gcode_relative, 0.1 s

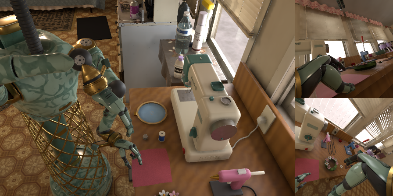R 455 -13 314, 0 0 -100, 100 0 0, 81, tips 13 -10 103, 18 89 104, 3 90 105. L 469 35 25, 80 -29 -53, -60 -41 -69, 29, tips 13 -11 105, 13 -68 106, 5 -37 63. Camera 767 -274 808, -44 56 -70, 77 64 2

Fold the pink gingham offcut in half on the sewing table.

T2 G91 G1 X-0.9 Y-1.2 Z-1.3 A0.9 B1.3 C3.0 S29.1
